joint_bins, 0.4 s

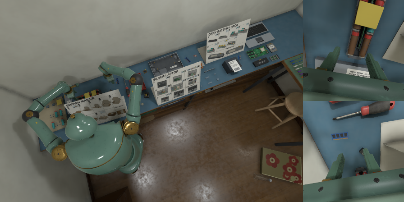R joints 137 31 -127 90 -86 88 109, 559 -201 145, -1 -1 -100, -100 -1 1, 44. L joints 122 26 -121 86 134 -83 -14, 573 159 63, 0 0 -100, -100 0 0, 61. Torso joints 224. Base. Camera -106 -341 1354, 29 -8 -95, -35 -94 -2

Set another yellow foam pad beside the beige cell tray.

128 128 128 128 128 128 128 103 127 102 131 124 132 133 145 144 128 128 128 128
